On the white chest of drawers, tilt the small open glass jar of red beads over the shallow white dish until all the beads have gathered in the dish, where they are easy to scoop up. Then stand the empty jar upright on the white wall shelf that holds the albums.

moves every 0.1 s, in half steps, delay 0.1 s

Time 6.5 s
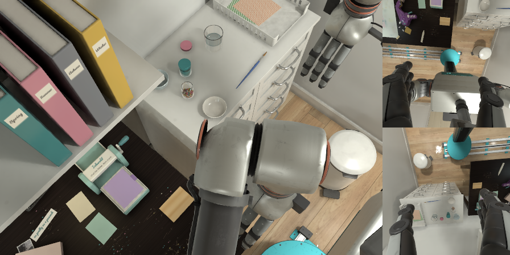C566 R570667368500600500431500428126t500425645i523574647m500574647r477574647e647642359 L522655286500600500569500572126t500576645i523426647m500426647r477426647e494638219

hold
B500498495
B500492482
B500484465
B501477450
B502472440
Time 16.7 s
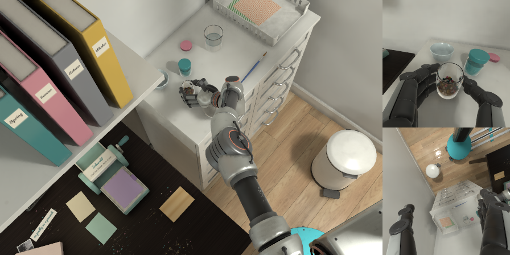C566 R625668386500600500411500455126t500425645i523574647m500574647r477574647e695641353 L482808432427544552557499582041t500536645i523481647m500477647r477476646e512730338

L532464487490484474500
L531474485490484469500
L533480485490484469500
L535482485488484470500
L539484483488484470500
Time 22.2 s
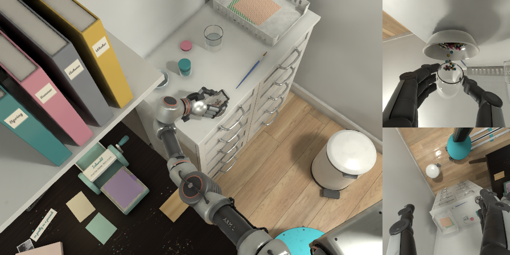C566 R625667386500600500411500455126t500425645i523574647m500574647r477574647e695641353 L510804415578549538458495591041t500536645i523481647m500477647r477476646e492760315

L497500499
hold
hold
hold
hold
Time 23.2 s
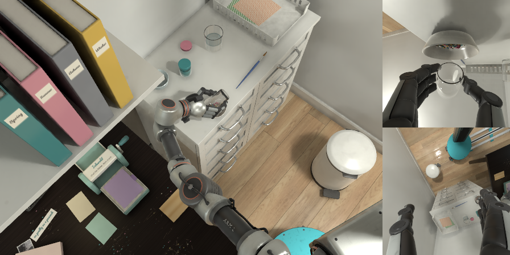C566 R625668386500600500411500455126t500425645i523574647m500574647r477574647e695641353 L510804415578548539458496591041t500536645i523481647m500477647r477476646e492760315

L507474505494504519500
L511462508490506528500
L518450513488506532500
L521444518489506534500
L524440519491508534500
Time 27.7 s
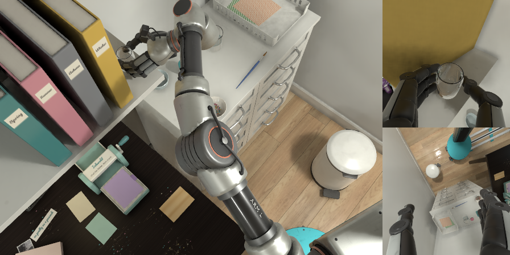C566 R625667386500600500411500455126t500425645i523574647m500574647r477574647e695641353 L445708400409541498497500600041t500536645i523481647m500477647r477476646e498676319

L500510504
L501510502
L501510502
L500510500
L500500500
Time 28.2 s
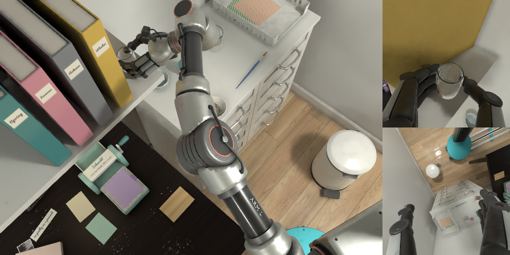C566 R625667386500600500411500455126t500425645i523574647m500574647r477574647e695641353 L445710401409541498497500600041t500536645i523481647m500477647r477476646e498677319

hold
hold
hold
hold
hold
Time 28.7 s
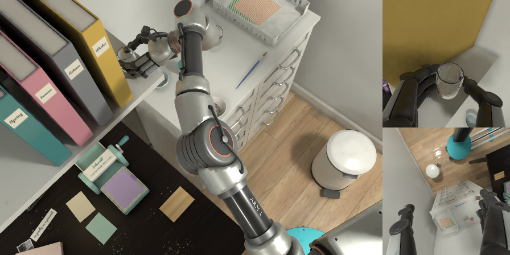C566 R625667386500600500411500455126t500425645i523574647m500574647r477574647e695641353 L445710401409541498497500600041t500536645i523481647m500477647r477476646e498677319

Lt500487498m500507499
Lt500494499i500503499m500503499r500503499
Lt500501500i500499500m500499500r500499500
Lt500501500
Lt500502500i500498500m500498500r500498500
Lt500502500i500498500m500498500r500498500
Lt500504500i500496500m500496500r500496500
Lt500509500i500486500m500486500r500488500
Lt500510500i500480500m500485500r500486500
Lt500506500
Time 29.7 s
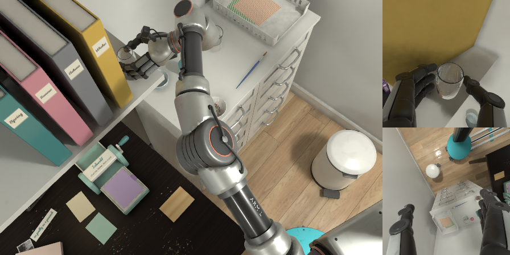C566 R625667386500600500411500455126t500425645i523574647m500574647r477574647e695641353 L445710401409541498497500600063t500545645i523467647m500464647r477464646e498677319

Lt500501500
Lt500498500
Lt500497500
L507500501m500499500
L519498501
L535494501
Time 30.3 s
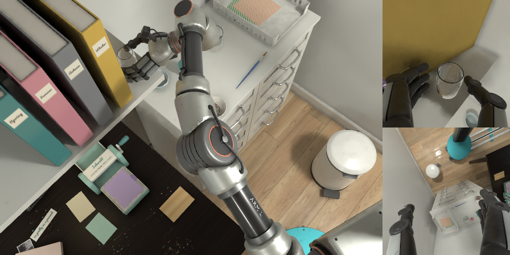C566 R625667386500600500411500455126t500425645i523574647m500574647r477574647e695641353 L446710401409541498497500600068t500545645i523458647m500459647r477459646e499676319

L553492501
L563492502
L567492502
L567494502
L567494502500498500500
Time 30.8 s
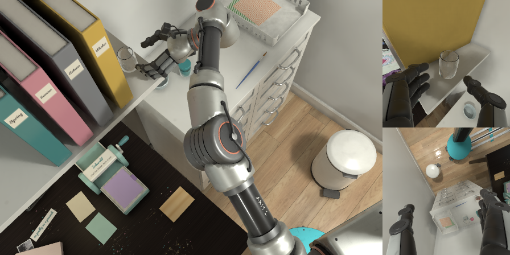C566 R625667386500600500411500455126t500425645i523574647m500574647r477574647e695641353 L462708401409541498498500600068t500544645i523458647m500458647r477459646e505673321

L563494502
L554496503
L539498501
L525498500
L512498500
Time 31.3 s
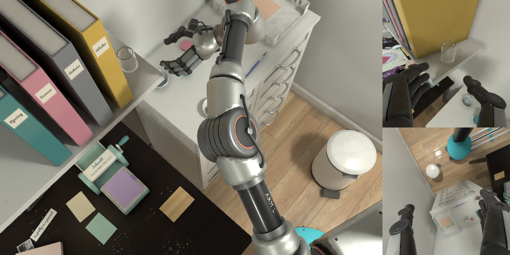C566 R625668386500600500411500455126t500425645i523574647m500574647r477574647e695641353 L476707402409541497497500600068t500544645i523458647m500458647r477459646e511671323

L503500501
hold
hold
hold
hold
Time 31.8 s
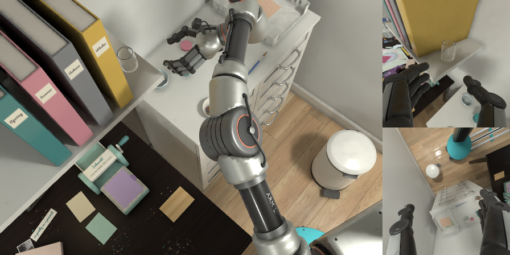C566 R625667386500600500411500455126t500425645i523574647m500574647r477574647e695641353 L477707402409541497497500600068t500544645i523458647m500458647r477459646e511671323

hold
hold
hold
hold
hold
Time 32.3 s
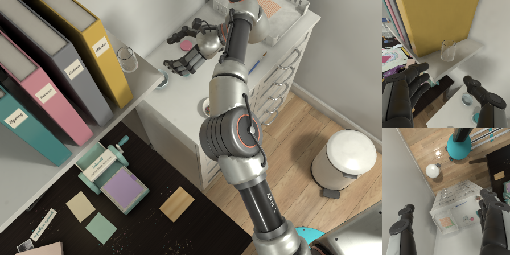C566 R625667386500600500411500455126t500425645i523574647m500574647r477574647e695641353 L477707402409541497497500600068t500544645i523458647m500458647r477459646e511671323

done
